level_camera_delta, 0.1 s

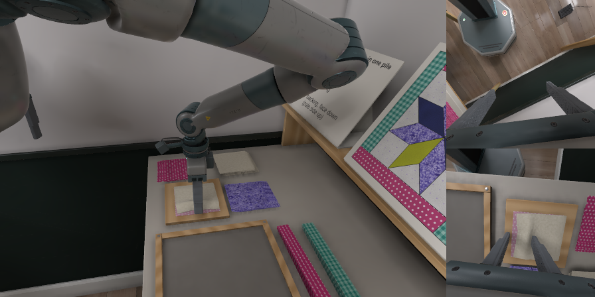R -66 562 648, 0 100 0, -12 1 99, 54. L -604 405 767, 0 100 0, -99 0 15, 128. Base. Camera 598, 1 51 86, 100 -1 0

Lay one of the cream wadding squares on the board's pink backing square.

R499483499500500500500 L500500500500500500500 B500500500
